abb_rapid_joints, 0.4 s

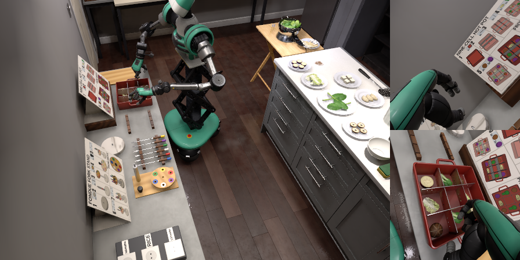R joints 48 36 -64 119 42 -85 40, 383 -37 126, -20 -12 -97, 85 48 -24, 31, tips 16 15 108, 16 78 108, 6 44 70, -10 41 61, -22 40 56. L joints -9 58 6 114 42 -19 3, 541 348 234, 67 0 -74, -70 34 -63, 31, tips 15 -24 124, 23 -70 125, 6 -70 125, -10 -40 66, -22 -38 59. Torso joints 331. Base. Camera 768 1719 1435, -29 -61 -74, -90 43 0
T_ROB_R: MoveAbsJ [48.1,36.5,-64.5,118.9,41.9,-84.8,40.1], vmax, fine, tool0;
T_ROB_R: g_MoveTo 30.9;
T_ROB_R: Set_thumb [16.3,15.2,107.6];
T_ROB_R: Set_index [15.8,78.2,107.8];
T_ROB_R: Set_middle [6.3,43.9,70.0];
T_ROB_R: Set_ring [-10.0,41.0,60.9];
T_ROB_R: Set_little [-21.6,40.3,56.1];
T_ROB_L: MoveAbsJ [-9.2,57.8,6.0,114.1,42.3,-19.2,2.5], vmax, fine, tool0;
T_ROB_L: g_MoveTo 30.9;
T_ROB_L: Set_thumb [15.0,-24.0,124.3];
T_ROB_L: Set_index [23.4,-69.8,125.2];
T_ROB_L: Set_middle [6.4,-70.0,125.3];
T_ROB_L: Set_ring [-9.7,-40.4,66.2];
T_ROB_L: Set_little [-21.5,-38.5,59.0];
Set_torso [330.5];
Set_base [0.0,0.0,0.0];

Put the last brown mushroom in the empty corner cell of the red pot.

T_ROB_R: MoveAbsJ [50.3,47.7,-58.6,129.0,41.6,-80.2,38.5], vmax, fine, tool0;
T_ROB_R: g_MoveTo 35.6;
T_ROB_R: Set_thumb [14.9,12.0,111.0];
T_ROB_R: Set_index [14.8,81.7,112.2];
T_ROB_R: Set_middle [6.3,43.7,73.1];
T_ROB_R: Set_ring [-10.0,39.7,64.7];
T_ROB_R: Set_little [-21.7,40.1,58.6];
T_ROB_L: g_MoveTo 31.2;
T_ROB_L: Set_thumb [15.0,-24.2,124.3];
T_ROB_L: Set_index [23.4,-69.6,125.2];
T_ROB_L: Set_middle [6.4,-69.3,125.2];
T_ROB_L: Set_ring [-9.8,-40.5,65.7];
T_ROB_L: Set_little [-21.3,-38.5,59.1];
